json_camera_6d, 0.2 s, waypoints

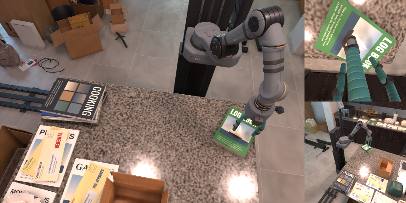R 431 118 1052, 0 54 84, -66 -63 41, 85. Base. Camera 1933, 0 -54 -84
{"arm": {"position": [0.431, 0.118, 1.052], "rotation": [-0.755, 0.550, -0.358, -0.656, -0.634, 0.409], "gripper": 0.085}, "base": [0.000, 0.000, 0.000]}

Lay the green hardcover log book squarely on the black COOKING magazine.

{"arm": {"position": [0.430, 0.125, 1.065], "rotation": [-0.755, 0.550, -0.357, -0.656, -0.634, 0.409], "gripper": 0.085}, "base": [0.000, 0.000, 0.000]}
